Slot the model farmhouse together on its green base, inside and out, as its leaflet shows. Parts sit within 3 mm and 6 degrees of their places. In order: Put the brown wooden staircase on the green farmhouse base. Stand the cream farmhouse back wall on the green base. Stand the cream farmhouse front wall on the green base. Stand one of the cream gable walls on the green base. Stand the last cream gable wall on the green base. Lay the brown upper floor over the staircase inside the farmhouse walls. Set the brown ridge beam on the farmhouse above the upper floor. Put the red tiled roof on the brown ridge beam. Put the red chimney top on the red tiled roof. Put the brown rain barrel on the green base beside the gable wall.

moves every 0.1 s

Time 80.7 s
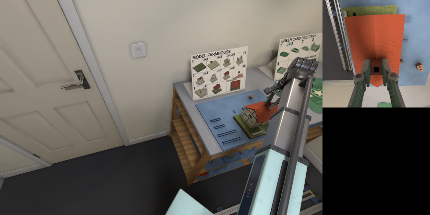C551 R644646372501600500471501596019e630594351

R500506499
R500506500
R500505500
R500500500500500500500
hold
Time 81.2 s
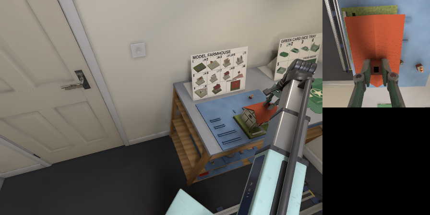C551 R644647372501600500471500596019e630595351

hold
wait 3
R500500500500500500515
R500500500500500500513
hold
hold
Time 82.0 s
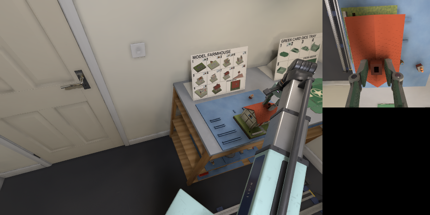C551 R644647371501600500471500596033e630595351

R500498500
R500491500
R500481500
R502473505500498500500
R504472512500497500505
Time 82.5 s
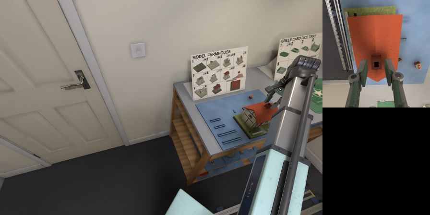C551 R644643371501600500471500596033e630590351

R508483525500494500500
R511498537499491500500
R515515550499487500500
R518525560500485500503
R519530566500484500500
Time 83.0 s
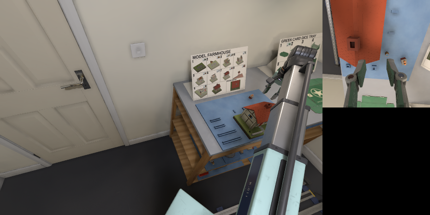C551 R649642388501600499457501590041e636589367

R518532567501484500503
R516534565501484500500
R515536559501485500500
R512539546500488500500
R508539532500492500500
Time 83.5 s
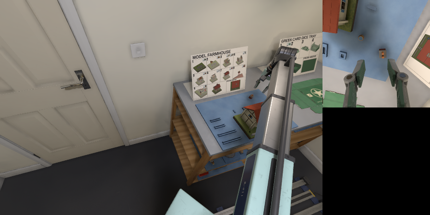C551 R656657415501600500438501578044e643602393

R503534516
R501525507501498500500
R500516502
R500509501
hold
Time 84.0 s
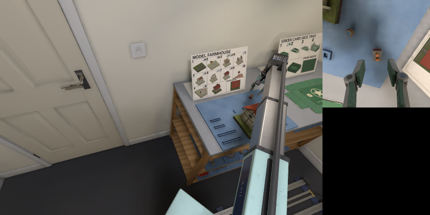C551 R657668420500600500434500576044e644612397

R499502500
hold
hold
hold
R499507501500502500500
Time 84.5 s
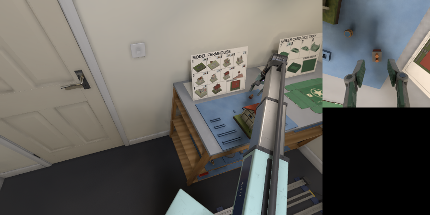C551 R656668420501600500435500576044e644612397

R498515501500503500500
R498523501
R499525501
R500521501
R500515501
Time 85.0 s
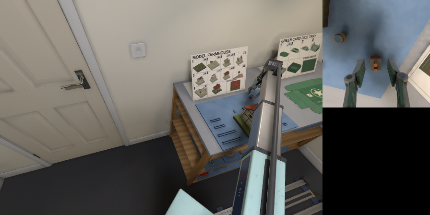C551 R656677420501600500437500577044e644620398

R500510501
R500506500500500500484
hold
hold
hold
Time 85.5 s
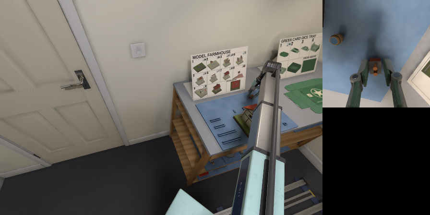C551 R656679420501600500437500577027e644622398

hold
hold
R500500500500500500486
hold
hold
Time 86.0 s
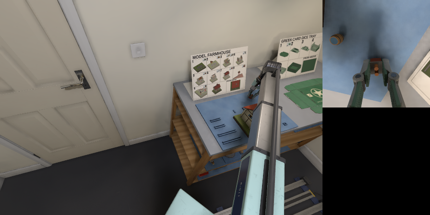C551 R656679420501600500437500577021e644622398

hold
R500499500
R500491500500500500490
R500481500
R499465496500501500500
R497453489500503500500
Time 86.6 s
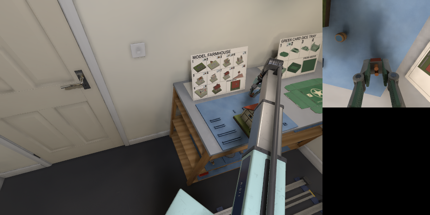C551 R656674420501600500437500577020e644617398

R493446474500506500500
R490446459500510500500
R488451446500512500500
R487456439500514500500
R485460436499514501500
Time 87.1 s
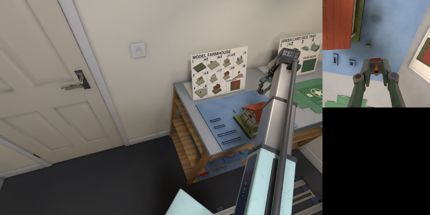C551 R652651403501600501448500585020e639598381

R484463436499514501500
R485465440499514500500
R486470445499513500500
R489478455499511500500
R492488465500508500500
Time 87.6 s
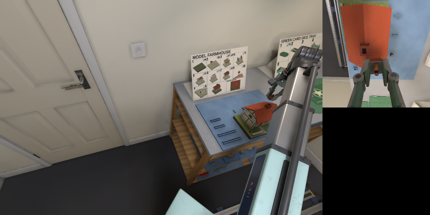C551 R646637377501600500466500594020e633586357

R494500479500505500500
R496508489
R498511496
R500509499
hold
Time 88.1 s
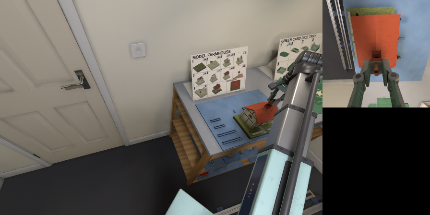C551 R644639371501600500471500596020e631587351

hold
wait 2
R499500500
R498500500502501500500
R498501500503501500500
R498503500
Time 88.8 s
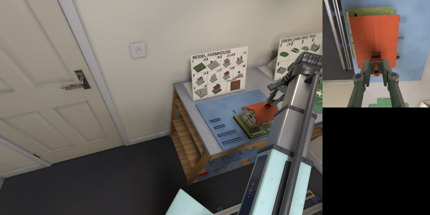C551 R644639371501600502471498596020e630588350

R499505500
R500506501
R500506501
R501506500
R500505500
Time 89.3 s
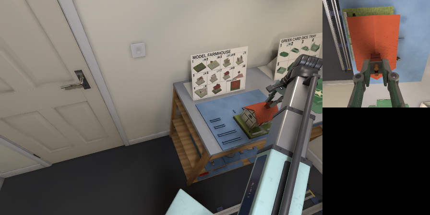C551 R644642372501600503471498596020e630590349

R500505500
R500500500
hold
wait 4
R500500500500500500515
R500500500500500500514
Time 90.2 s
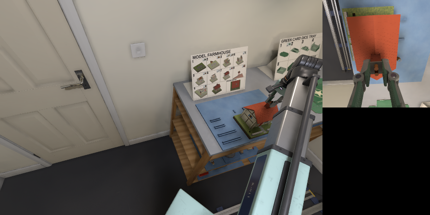C551 R644642372501600503471498596021e630590349

hold
hold
hold
R500493500
R500484500
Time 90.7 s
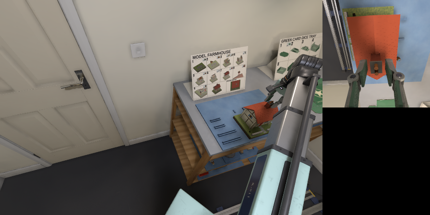C551 R644641371501600503471498596035e630590349

R500474501500501500500
R501469503499503500500
R503474509498508498500
R505482516497515496500
R509491526496523493500
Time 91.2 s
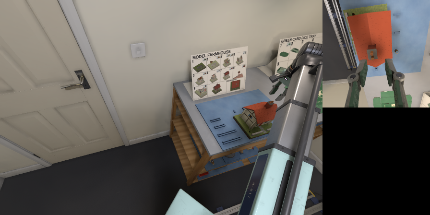C551 R644631374503600501479500598035e630580353

R512494533495531491500
R515496538495536489500
R516497539495538487500
R517503538496537486500
R516511537498535486505
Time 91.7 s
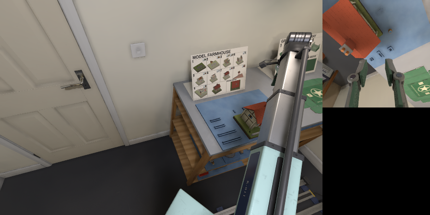C551 R652629391518598487536506593035e630579375

R513527532499530487500
R510543526500525489500
R506558517500516492496
R505567509500509495500
R503567503
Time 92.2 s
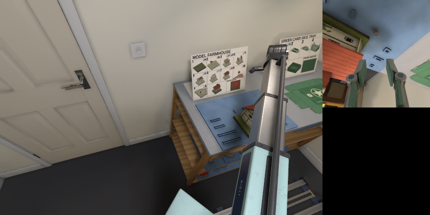C551 R655651400526594480562500579036e629597389

R501561501
R500547501
R499533501
R499520501
R499511500
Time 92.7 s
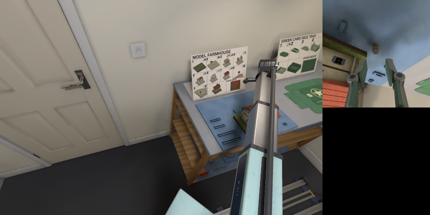C551 R655668400526594480562500579036e629615389

R500505500
R500502500
hold
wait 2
R500509499500501500500
R499518499500502500500
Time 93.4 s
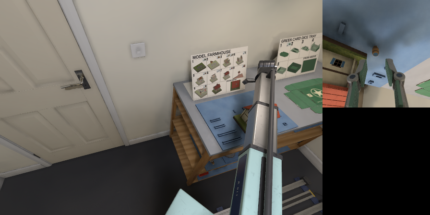C551 R655669400526594480562500578036e629617389

R499524499
R500522500
R500516500
R500510500
R500504500
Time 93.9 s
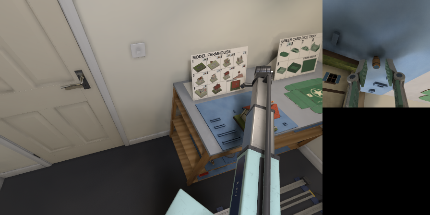C551 R655678400526594479563500578036e629624389

R500502500500500500485
hold
hold
hold
R500500500500500500488
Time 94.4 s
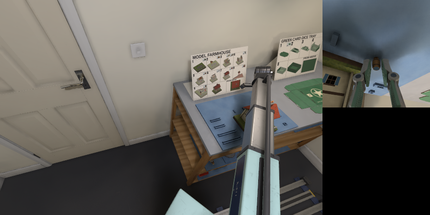C551 R655678400526594479563500578021e629624389

hold
hold
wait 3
R500498500
R499490500
R499478500
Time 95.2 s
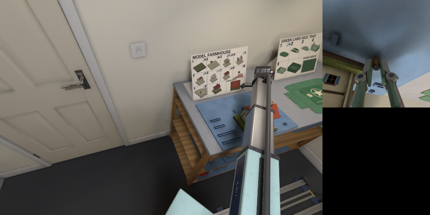C551 R655678400526594479563500578015e629624389

R500461500
R501447500
R500434500
R498427499500498501500
R494427492499490503500
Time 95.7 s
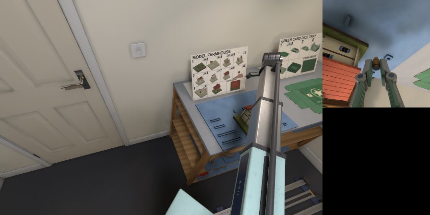C551 R655655400526595480563500578015e629603389

R490433484499482506500
R486446475499472508500
R482459470500465510500
R480474467500461510500
R479483466501459510500
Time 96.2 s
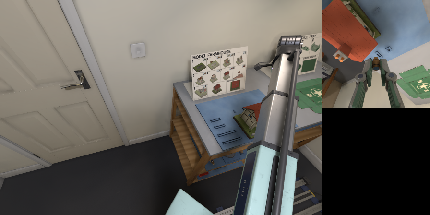C551 R649632390521597489526505596015e626582375

R478490465502459508500
R478494465502458507500
R477496465503458506500
R478497465503458505500
R478496465504458504500
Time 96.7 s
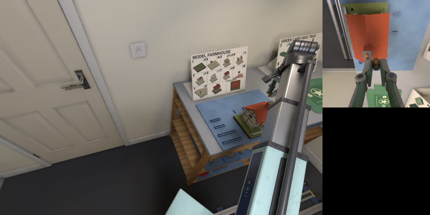C551 R639629375513599503464501593015e620579352

R478496465505458502500
R478496465506458501500
R478496465506458500500
R478498464507459498500
R477501464507459497500
